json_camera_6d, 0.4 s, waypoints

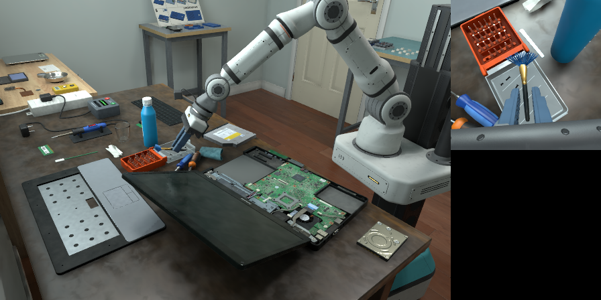R -151 -12 1082, -57 77 27, -25 -48 84, 17. Base. Camera 546, 2 -87 -49
{"arm": {"position": [-0.151, -0.012, 1.082], "rotation": [-0.782, -0.417, -0.462, -0.245, -0.476, 0.845], "gripper": 0.017}, "base": [0.000, 0.000, 0.000]}

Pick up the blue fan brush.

{"arm": {"position": [-0.153, -0.007, 1.084], "rotation": [-0.783, -0.416, -0.463, -0.246, -0.476, 0.844], "gripper": 0.017}, "base": [0.000, 0.000, 0.000]}
